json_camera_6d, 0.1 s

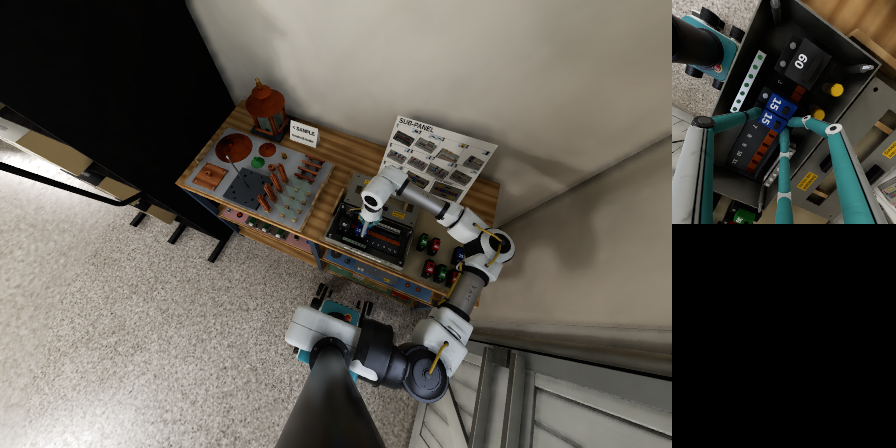R 132 10 971, 1 37 93, 38 -86 34, 30, tips 0 -43 201, 9 6 202, -8 6 202. Base. Camera 988, 0 -37 -93
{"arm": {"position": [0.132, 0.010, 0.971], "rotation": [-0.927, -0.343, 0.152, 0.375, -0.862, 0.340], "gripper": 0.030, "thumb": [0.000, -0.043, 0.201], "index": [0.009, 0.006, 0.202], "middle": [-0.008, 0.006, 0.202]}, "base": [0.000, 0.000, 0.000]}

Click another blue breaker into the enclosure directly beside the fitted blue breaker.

{"arm": {"position": [0.130, 0.012, 0.971], "rotation": [-0.929, -0.339, 0.149, 0.370, -0.863, 0.344], "gripper": 0.015, "thumb": [0.000, -0.033, 0.198], "index": [0.007, 0.004, 0.198], "middle": [-0.010, 0.005, 0.199]}, "base": [0.000, 0.000, 0.000]}
